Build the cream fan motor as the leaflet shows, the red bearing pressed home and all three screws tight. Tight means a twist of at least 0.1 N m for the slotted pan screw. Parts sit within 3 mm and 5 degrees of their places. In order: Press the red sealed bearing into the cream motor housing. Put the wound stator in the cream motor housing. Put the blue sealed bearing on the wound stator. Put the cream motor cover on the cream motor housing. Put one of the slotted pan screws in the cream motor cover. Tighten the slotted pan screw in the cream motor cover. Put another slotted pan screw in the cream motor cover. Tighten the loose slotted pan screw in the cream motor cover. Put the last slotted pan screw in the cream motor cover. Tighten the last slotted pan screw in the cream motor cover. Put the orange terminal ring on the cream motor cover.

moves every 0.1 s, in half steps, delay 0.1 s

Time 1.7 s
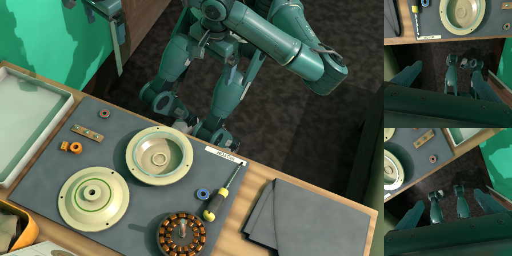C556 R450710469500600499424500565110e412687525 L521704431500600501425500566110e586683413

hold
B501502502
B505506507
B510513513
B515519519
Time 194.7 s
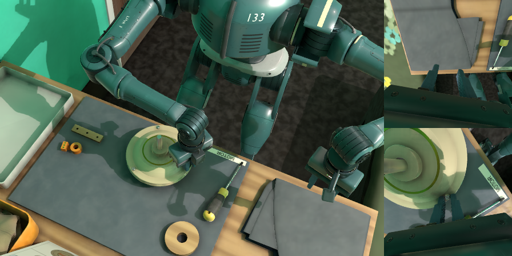C556 R510761392500600501572499569014e450705436 L589731360500600501423500564040e651685400

R504500505500380500500
R502500505500380500500
R500500504500398500494
R499500502500480500500
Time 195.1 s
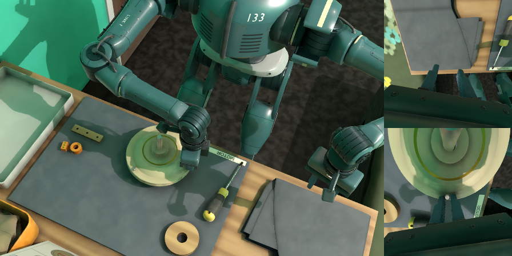C556 R511761393499600501503500600014e451703435 L589731359500600501423500564040e651685400

R499500497500570500500
R498500495500612500500
R498500495500620500497
R497500494500620500500
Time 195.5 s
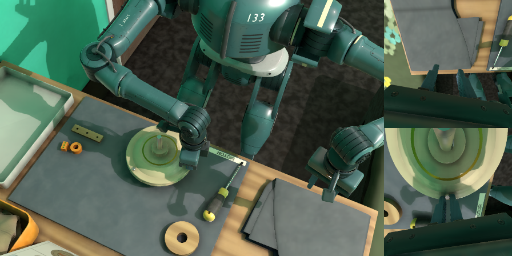C556 R511761392499600501529500596010e451703435 L589731359500600501423499564040e651685400

R496500495500612500500
R497500498499572502500e501514503
hold
R500500500500504500500
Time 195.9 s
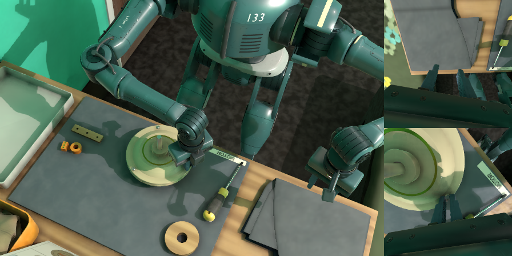C556 R510761391500600501587499550010e451706436 L589731359500600501423499564040e651685400

hold
R500502500500492500504
R502502501500450500500
R503502504500404500500
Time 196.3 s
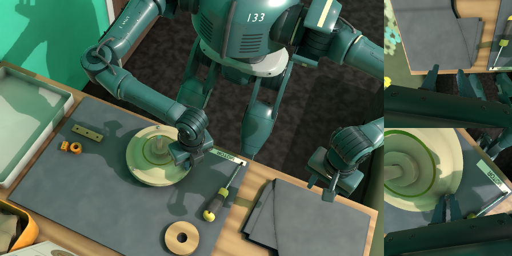C556 R510761391500600501584500554013e451706436 L589731360500600501423500564040e651685400

R503502504501384498500
R504502505501382498500
R503502506501378498500
R503502506500396500494
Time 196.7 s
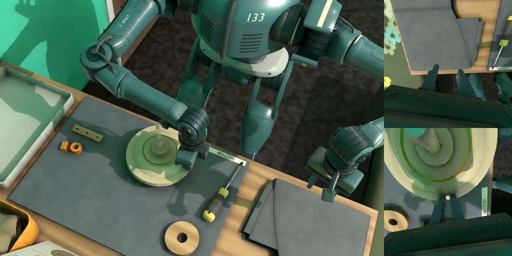C556 R511761392499600501526500597014e450704435 L588731359500600501423500564040e651685400

R502502501500478500500
R499502497500570500500
R497502494500612500500
R497502494500620500500
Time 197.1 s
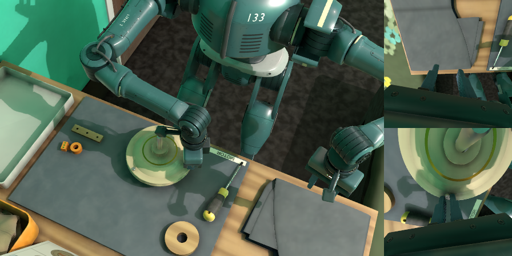C556 R511761392499600500518500598010e451704435 L589731359500600501423499564040e651685400

R496502495500622500497
R495502497500604500504
R497502501502522501500
R499502502502434501500
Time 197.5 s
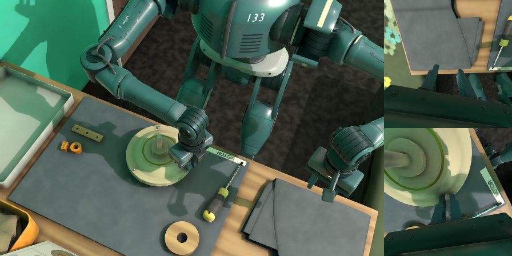C556 R511761391500600501580499561013e451706436 L589731359500600501423499564040e651685400

R503502504500390500500
R506502506500380500500
R503502506501380498500
R504502505501396498486
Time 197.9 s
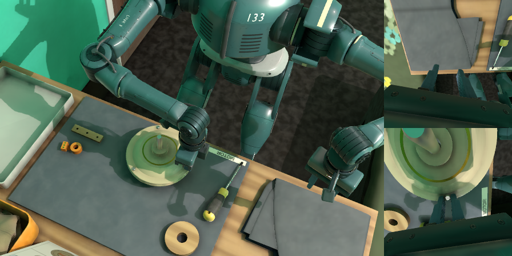C556 R510761392498600501526500597014e451703435 L588731359500600501423500564040e651685400

R502502501501480498500
R499502497500568500500
R497502494500612500500
R497502494500620500500
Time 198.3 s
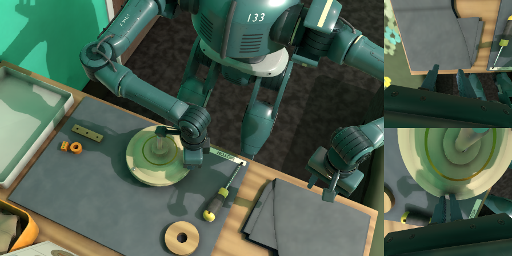C556 R511761392499600500507500600010e451703435 L589731359500600501423499564040e651685400

R494502494500620500500
R495504497502606501515
R497504501502530501506
R499504502499448502500
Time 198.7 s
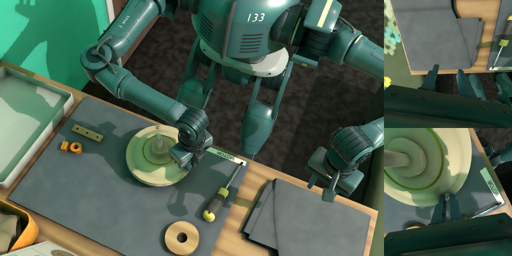C556 R511761391501600501582499558017e451705435 L589731360500600501423499564040e651685400

R499504502500408500500
R503504504500400500500
R504504505501398498500
R506502506501406498500
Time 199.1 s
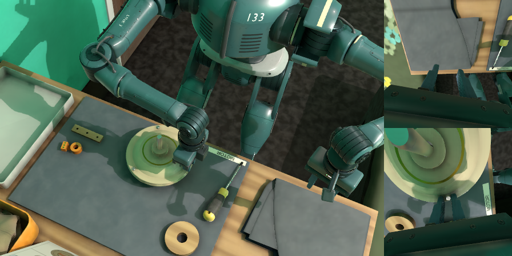C556 R510761392499600500531500595016e450703435 L588731360500600501423500564040e651685400

R505502503501440498500
hold
hold
hold
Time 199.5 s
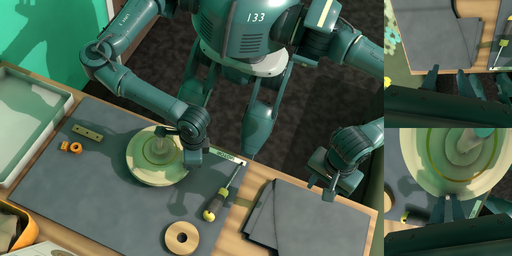C556 R511761393499600500495500600016e450702435 L589731360500600501423500564040e651685400

hold
R500500500500500500484
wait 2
R500500500
R500500500500504500500
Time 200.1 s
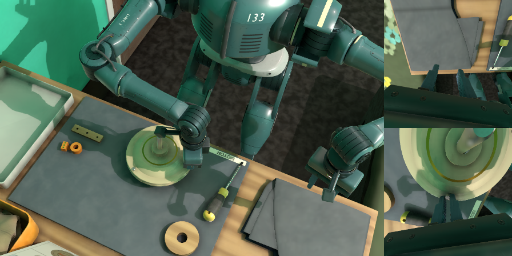C556 R511761393499600500495500600010e450702435 L589731359500600501423500564040e651685400

R501500498500524500500
R499500497500544500500
R499500497500558500500
R499500497500560500500
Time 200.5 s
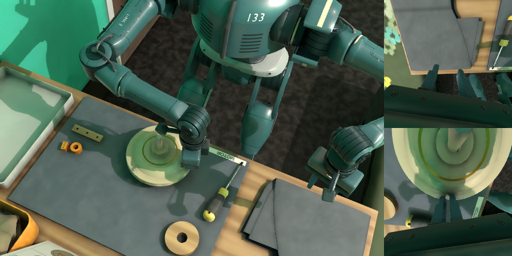C556 R511761392499600500512500599010e450703435 L589731359500600501423500564040e651685400

R499500497500554500500
R499500497500544500500
R499500497500532500500
R499500497500522500500
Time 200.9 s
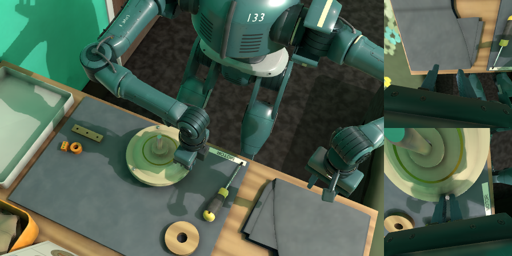C556 R511761392499600501550500587010e450704435 L589731359500600501423500564040e651685400

R500500500500512500500
hold
R500500500
hold
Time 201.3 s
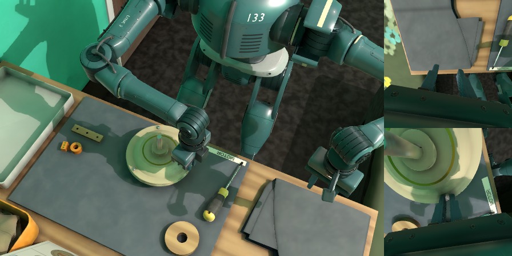C556 R511761392500600501559500581010e450704435 L589731359500600501423499564040e651685400

hold
R500500500500506500500
R500500500500512500500
R500500500500512500500
R500500500500510500500
R500500500500508500500
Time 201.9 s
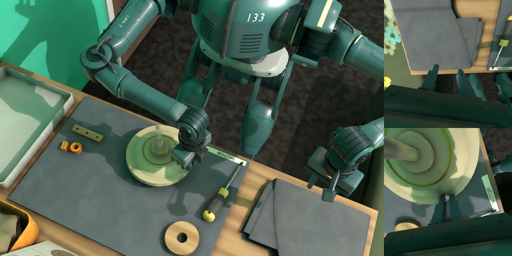C556 R511761392500600501564500577010e450704435 L589731359500600501423499564040e651685400

R500500500500506500500
hold
hold
R500500500500500500514 L500488500
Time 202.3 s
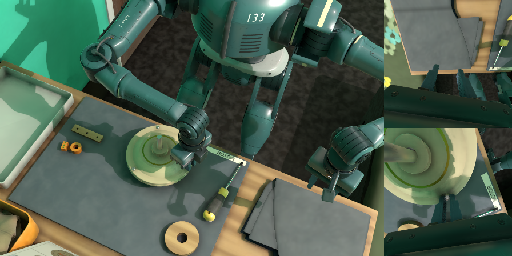C556 R511761392500600501567500574010e450704435 L589731359500600501423499564040e651685400

R500498500500500500505 L496476500500500500514
R500488500 L479474500
R498472499 L459484500500498500500
R494448503500494500500 L432502499500496500500
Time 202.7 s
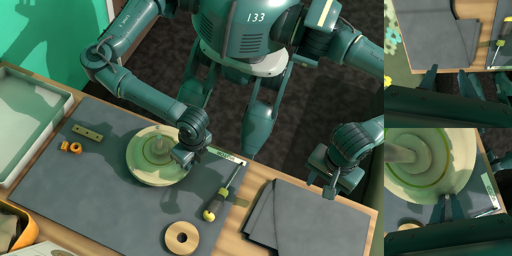C556 R511760392500600501567500574015e450704435 L587727359500600501423499564050e650684399

R486430508500484500500 L416520499500494500500
R465426517500474500500 L409532499500494500500
R447428525500466500500 L407540498500494500500
R431438533502460501500 L407544498500494500500e429498458
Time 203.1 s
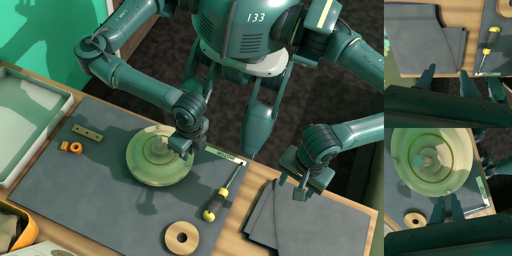C556 R507746394500600500558500581015e446697437 L570730359500600501420500561054e638682389

R422448537502456501500 L409546499499492502500
R417460541501454498500 L411546498499492502500
R415468542501450498500e437470568 L411552498500492500500e458510481
R410474541502448501500e442472575 L411554498499494502500e421516474
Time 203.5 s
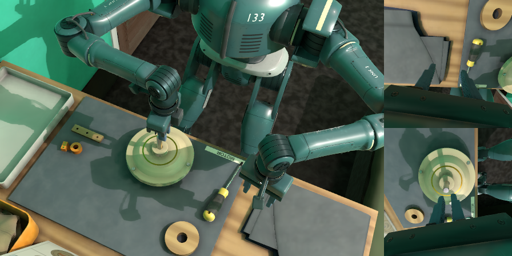C556 R490734401499600500529500596015e434692448 L550740359500600501417500556054e622683380

R412476542500446500500 L416556499500494500500e416522478
R409482543500444500500 L423556498500494500500e422530484
R408486545502442501500 L437552497e439528491
R411490544502442501500 L460540498499498502500
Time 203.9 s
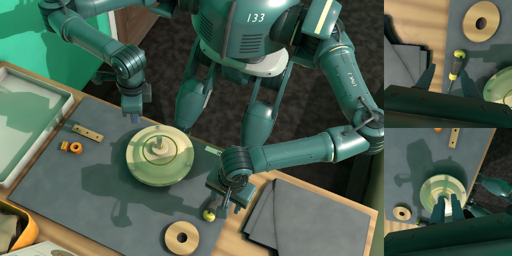C556 R471729411499600499489500599015e422688465 L532752359500600502415500552054e604688376

R409492543500444500500 L479528500
R409494543500444500500 L491514500
R409496543500446500500
R409500543500450500500
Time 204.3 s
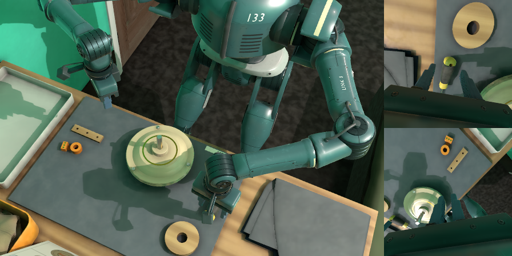C556 R451727421499600499449500586015e415689484 L525759359500600501414499551054e598691375

R407502544500450500500
R409506543500454500500 L500500500
R412510542500458500500
R418512539500466500500
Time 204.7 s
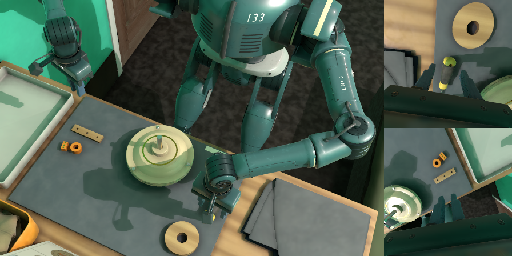C556 R429728432500600499419500559015e413691505 L525759359500600501414499551054e598692375

R429514533499474502500
R451518523501482503500
R472516514502488501500
R485510506
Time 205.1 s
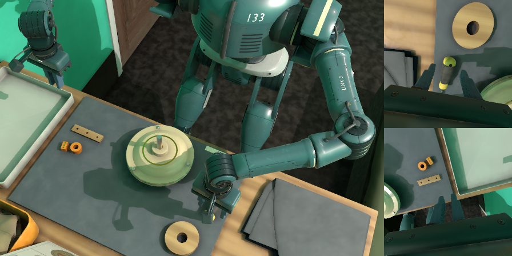C556 R416731438499600499410500544015e414691511 L525759359500600501414499551054e598692375

hold
hold
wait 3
L499500502
hold
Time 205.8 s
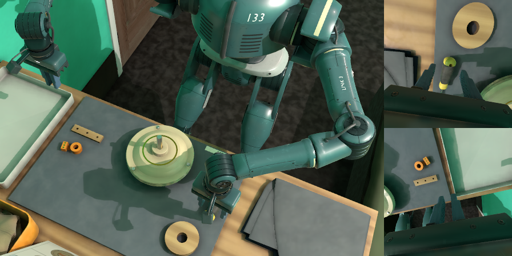C556 R414732439499600500409499542015e414691512 L525759359500600501414499551054e598692375

hold
hold
L499510502500500500497
L498522503500500500508
L498536503500500500497
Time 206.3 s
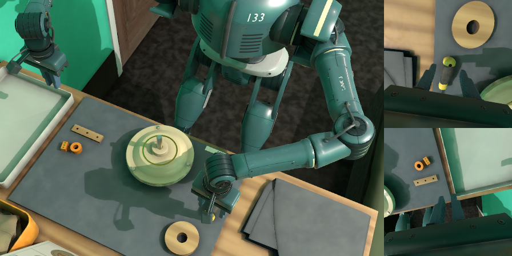C556 R414732439499600500409499542015e414691512 L525761360500600501414499551052e598693375

L499544502
L500540500
L501530498
L500524500
